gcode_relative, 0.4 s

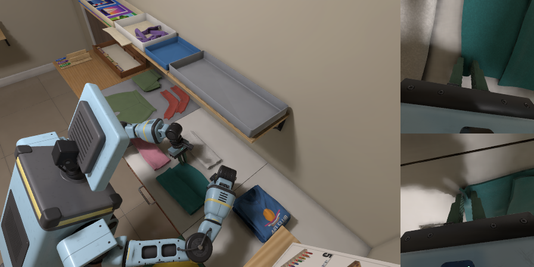R 630 -247 777, -2 27 -96, -100 -7 0, 16. L 611 -25 778, 3 -31 -95, -100 -8 0, 16. Base. Camera 195 -604 1831, 44 49 -75, 76 -64 3

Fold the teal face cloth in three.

T1 G91 G1 X-4.6 Y0.1 Z0.0 A0.0 B0.0 C0.0 S7.8
T2 G91 G1 X-4.4 Y-0.4 Z0.0 A-0.4 B0.0 C0.1 S7.3
